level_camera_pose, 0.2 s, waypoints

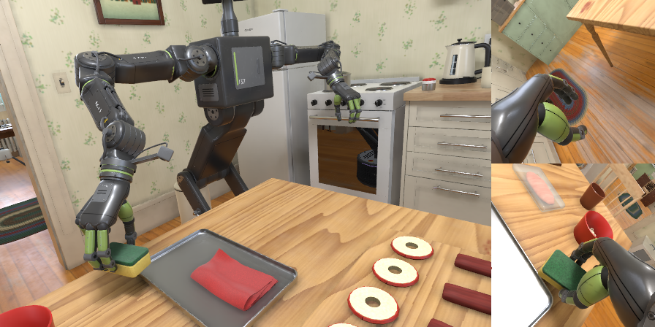R -270 310 482, 1 100 0, -28 0 -96, 46, tips 15 16 124, 24 78 125, 7 76 125, -10 43 56, -22 42 51. L 361 231 1144, 1 100 0, -49 0 87, 47, tips 15 -16 124, 24 -78 125, 6 -78 125, -10 -40 66, -21 -39 59. Camera 383, -3 31 95, 99 10 0
R433578371501600500472500404046t500500500i500500500m500500500r500500500l500500500 L590558536501600500451500587047t500500500i500500500m500500500r500500500l500500500

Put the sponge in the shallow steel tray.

R436578373501600500487500401030t501512498i499494499m500495499r500501500l501499501 Lt500501499l501500499
